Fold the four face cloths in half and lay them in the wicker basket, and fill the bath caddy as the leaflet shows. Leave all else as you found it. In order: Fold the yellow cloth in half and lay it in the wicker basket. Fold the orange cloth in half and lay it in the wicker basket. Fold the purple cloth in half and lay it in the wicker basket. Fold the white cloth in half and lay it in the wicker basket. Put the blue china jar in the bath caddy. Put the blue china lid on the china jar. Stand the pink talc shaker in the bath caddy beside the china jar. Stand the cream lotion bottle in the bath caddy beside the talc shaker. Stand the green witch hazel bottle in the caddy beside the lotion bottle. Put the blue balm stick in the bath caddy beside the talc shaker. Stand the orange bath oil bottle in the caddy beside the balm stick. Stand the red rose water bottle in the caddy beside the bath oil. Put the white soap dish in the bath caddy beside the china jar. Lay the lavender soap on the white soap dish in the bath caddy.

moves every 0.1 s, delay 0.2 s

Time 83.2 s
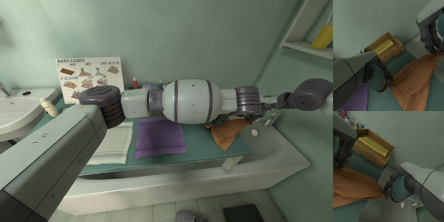C541 R613613362499600502488498599000t520547654i531566655m505564655e676544237 L565615355500600502512502401000t521453653i531439654m507440654e453563323 E494541

hold
R500500500
hold
hold
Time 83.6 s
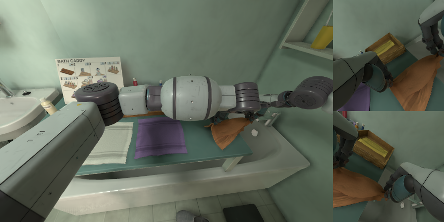C541 R612612362500600501488498599000t520547654i531566655m505564655e676544237 L565613356500600502512502401000t521453653i531439654m507440654e452561323 E494541

hold
R500498500 L500498500
R500495500 L500495499
R499492500 L500492499
R499491499 L499490499
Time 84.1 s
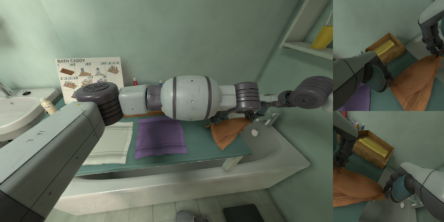C541 R612611362499600501488499599000t520547654i531566655m505564655e676544237 L565612356500600502512502401000t521453653i531439654m507440654e452561323 E494541

R498490499 L499489499500500501500
R496489499 L498489499
R496489499 L498488499
R496490499 L496489499m500511494
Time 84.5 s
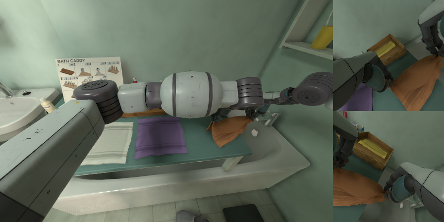C541 R611607361499600502488498599000t520547654i531566655m505564655e676545237 L564608356500600502512502401000t521453653i531439654m507440654e452560324 E494541

R495490499 L496489499
R494490500 L496490499e496492501
R494490500 L496490500500501500500e495491501
R494491500 L494490500
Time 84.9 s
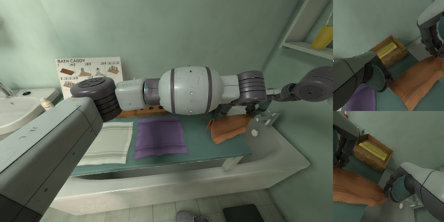C541 R609603361499600501488498599000t520547654i531566655m505564655e676544237 L563603355500600502512502401000t521453653i531440654m505441654e451558324 E494541

R492491500501500500500 L491491500
R489491501 L489491501
R486492501 L487491501
R485492502 L484492502
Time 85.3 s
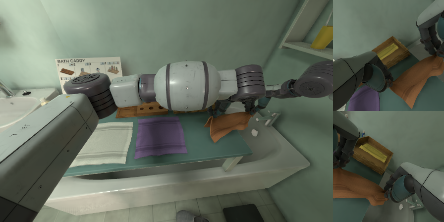C541 R606599361499600502488498599000t520547654i531566655m505564655e675540239 L560599355500600502512502401000t521453653i531440654m505441653e448555324 E494541

R483492503 L482493503500500501500
R482491503501500500500 L482492503e483494499
R481492503e494478513 L481492504e482492499
R481492504 L482492504501500500500
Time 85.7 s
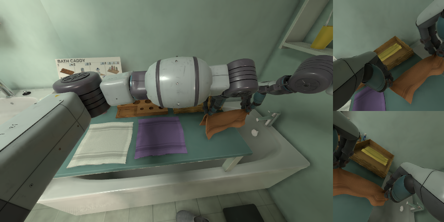C541 R600596362500600502488498599000t520547654i531566655m505564655e674530243 L553596356499600502511502401000t521453653i531440654m505441653e442554324 E494541

R482493505 L484492504
R484491506501500501500 L485492505501500500500
R486492506502500501500 L486492506
R488492507502500500500 L487492506501500500500
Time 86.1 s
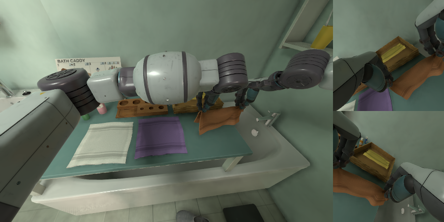C541 R593593363500600503488497599000t520547654i531566655m505564655e671519249 L547593357499600503511503401000t521453653i531440654m505441653e435551323 E494541

R489492509502500500500 L487491508502500501500
R488490510502500501500 L487490510502500501500
R488489511502500501500 L488490511502500500500e488491498
R489489510502500500500 L489490510502500500500
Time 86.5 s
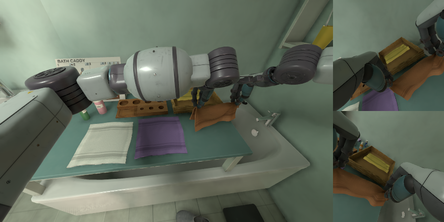C541 R586589367499600506488494599000t520547654i531566655m505564655e667512254 L540589361499600506511506401000t521453653i531440654m505441653e429549323 E494541

R490491508502500500500 L491492509502500500500
R493494506 L494494506
R497497504 L497497504
hold
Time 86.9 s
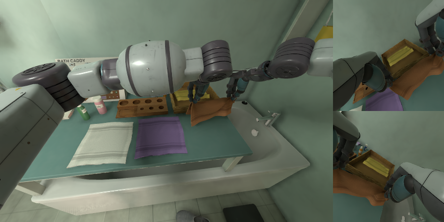C541 R582585371499600508488492599000t520547654i531566655m505564655e664506259 L536585365499600508511508401000t521453653i531440654m505441653e425546322 E494541

L500500500
hold
hold
hold
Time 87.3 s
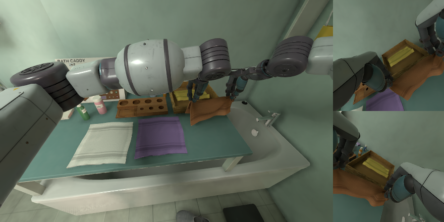C541 R581584372499600509488491599000t520547654i531566655m505564655e663505260 L535584366499600508511508401000t521453653i531440654m505441653e424546322 E494541

hold
hold
hold
hold
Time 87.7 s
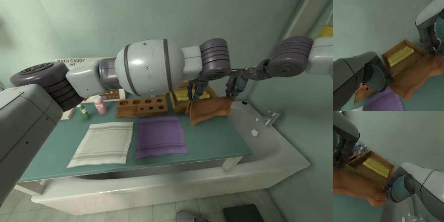C541 R581584372499600509488491599000t520547654i531566655m505564655e663505259 L535584366499600508511508401000t521453653i531440654m505441653e424546322 E494541

R500500502 L499497502
R499499504501500500500 L499494505501500500500
R498499507 L499491508
R497499509501500500500 L499488510502500500500
R496498510502500500500 L498487511
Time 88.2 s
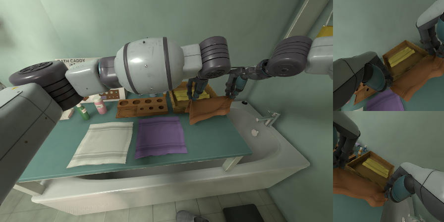C541 R581584373499600509488490599000t520547654i531566655m505564655e663505260 L535583367499600509511509401000t521453653i531440654m505441653e424545322 E494541

R496498511 L498488512502499500500
R497499512502500500500 L498489513e500490500
R497500513502500500500 L498490514502500500500
R498500514502500500500 L496492516
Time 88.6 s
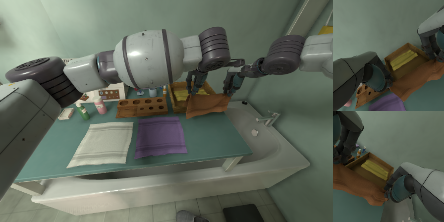C541 R580583378499599511488489599000t520547654i531566655m505564655e661503263 L534577372498599511512512401000t521453653i531440654m505441653e425543322 E494541

R498500515 L496495516502500500500
R498499516502500500500 L496497517
R497499517 L497499518502500500500
R497500519502500501500 L498499519
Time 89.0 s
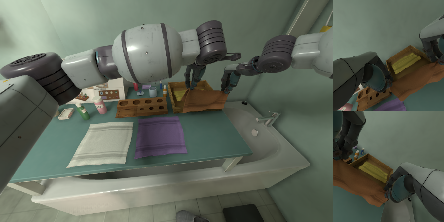C541 R579583384499599513488487598000t520547654i531566655m505564655e657500268 L533574379498599514512514402000t521452653i531440654m505441653e424540322 E494541

R497500521 L498500521502500500500e503497501
R498500523502500500500 L498500523502500500500e503497501
R498500525503500500500 L497500525502500500500e501499500
R498500526 L496499527502500500500e502499500
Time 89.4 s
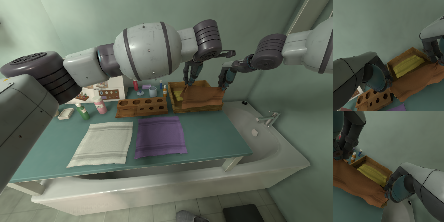C541 R577583391498599515489485598000t520547654i531566655m505564655e653498273 L532574386498599515512515402000t521452653i531440654m505441653e425540322 E494541

R497502527502500500500 L496499528502500500500
R496502529502500500500 L497500530502500500500
R495500530 L496501532503500500500
R496500530502500500500 L495501532e505500501
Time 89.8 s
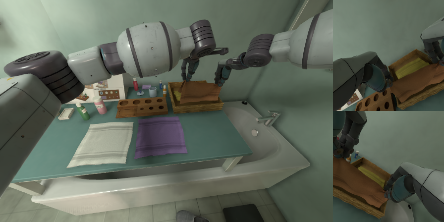C541 R576584404498598518488482598000t520547654i531566655m505564655e648496281 L530574399497598517512517402000t521452653i531440654m505441653e427539322 E494541

R497501530503500500500 L495501532502500500500e506499501
R498501531503500501500 L496500532503501500500e506500501
R499501531503500501500 L497501532e510501502
R500500530 L497501532502500499500e511501502
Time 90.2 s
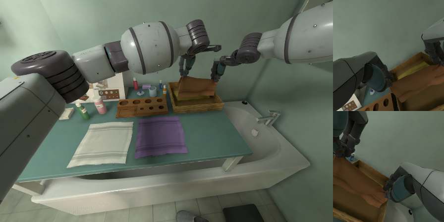C541 R574584417498598520488480597000t520547654i531566655m505564655e640495290 L528574413497598520512520403000t521452653i531440654m505441653e430539323 E494541

R499499529502500500500 L497501531502500499500e512501502
R498499529503500500500 L497502530503500500500e511502501
R497498529 L497502530e514501502
R497500527502500500500 L497501529503500500500
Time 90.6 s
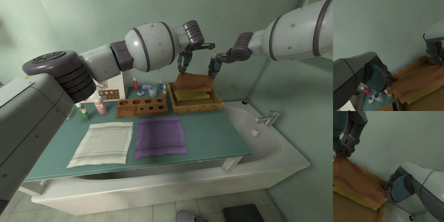C541 R574584430497598522488478597000t520547654i531566655m505564655e633496297 L527575426497598521512522403000t521452653i531440654m505441653e435540324 E494541

R498500527502500500500e490514515 L498499528503500500500
R498501525503500500500e495520514 L497498525503500500500
R498503522e493517513 L497499523
R498503520503500500500e491512512 L496501521503500500500
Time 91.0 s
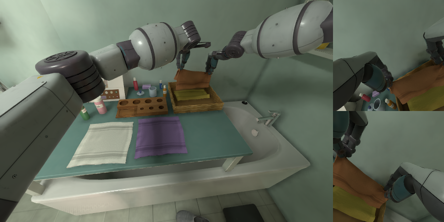C541 R572583440497597524488476596000t520547654i531566655m505564655e626499305 L525574437497597524512524404000t521452653i531440654m505441653e441540324 E494541

R497504519e493515511 L496502520
R497507518502500500500e496521511 L497505519502500500500
R498511518502500500500 L498509519502500500500
R500512518503500501500 L499511519503500500500
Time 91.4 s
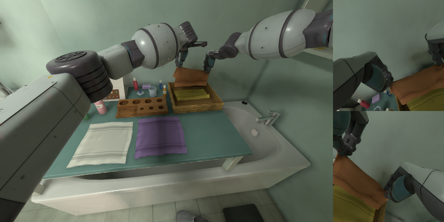C541 R571585449497596527488473596000t520547654i531566655m505564655e623506310 L524574447497596526512527404000t521452653i531440654m505441653e447540325 E494541

R499512516 L497511518503500500500
R498511514502500500500e494517509 L497511517
R497511513502500500500e497521507 L498511515502500501500
R499512512502501500500e495518508 L499511513502500501500
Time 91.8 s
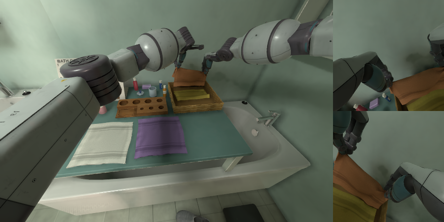C541 R571590456496596529489471595000t520547654i531566655m505564655e619512314 L523579455497596529512529405000t521452653i531440654m505441654e453542325 E494541

R499512511502500500500 L500510512502500500500
R499511509 L498510510
R499510508501500500500 L498510509
R499510507 L499510508
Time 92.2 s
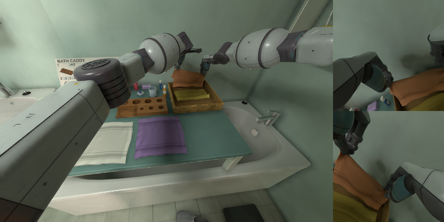C541 R570595462496595531489469594000t520547654i531566655m505564655e617520318 L522584462496595530512531406000t520452653i531440654m505441654e460544325 E494541

R500511506 L499510507
R500510504 L501508505
R500507503 L501506504
L500503502
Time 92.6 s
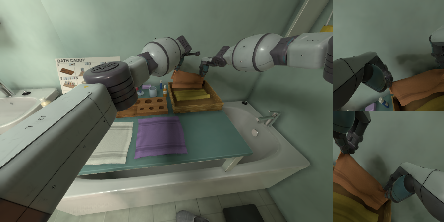C541 R569600465496595531489469594000t520547654i531566655m505564655e614523320 L521588465496595531512531406000t520452653i531440654m505441654e465546324 E494541

hold
hold
hold
R500501500
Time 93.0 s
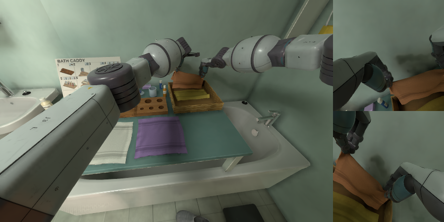C541 R569601465496595531489468594000t520547654i531566655m505564655e613524321 L521589466496595531512531406000t521452653i531440654m505441654e467547324 E494541

hold
hold
hold
hold
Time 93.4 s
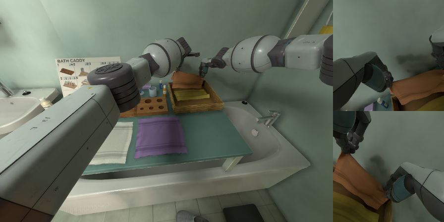C541 R569601465496595531489469594000t520547654i531566655m505564655e613524321 L521589466496595531512531406000t521452653i531440654m505441654e467547324 E494541

hold
hold
hold
hold
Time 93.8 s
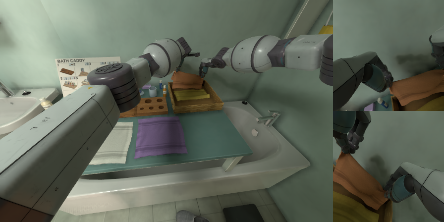C541 R569601465496595531489468594000t520547654i531566655m505564655e613524321 L522589466496595531512531406000t521452653i531440654m505441654e467547324 E494541

hold
R501501499 L502501497
R501502497 L504503495
R502503495 L506505493
R502504494 L507506491
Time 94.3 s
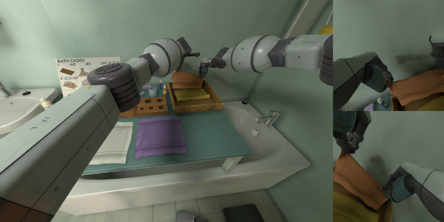C541 R569601465496595531489469594000t520547654i531566655m505564655e613524321 L522589465496595531512531406000t521452653i531440654m505441654e467547324 E494541

R503504494499500500500 L505505489
R502503493 L503505489499501500500e485500501
R502502492 L502505488
R502502492 L501504486
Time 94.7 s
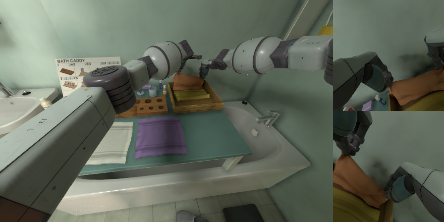C541 R570603463496595531489469594000t520547654i531566655m505564655e615524320 L524592461496595531512531406000t521452653i531440654m505441654e463549324 E494541

R501502492 L502504485
R501502493 L502504485
R501502493 L502506485
R500502493 L501506486
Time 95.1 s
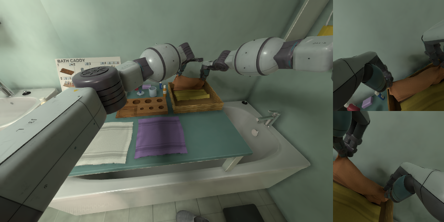C541 R571604460497595531489469594000t520547654i531566655m505564655e618523318 L525593456496595531511531406000t521452653i531440654m505441654e455550325 E494541

R500502493 L500506488
R500502493 L500506490
R502503494 L500509492
R502504494 L501511493e496502500
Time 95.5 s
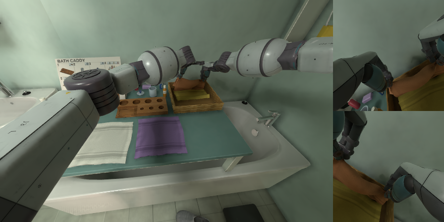C541 R571604457497595531489469594000t520547654i531566655m505564655e621523316 L526596450496595531511531406000t521452653i531440654m505441654e449552325 E494541

R502505495 L501513495
R501503496 L500513497
L499511500
R499501500 L498507505
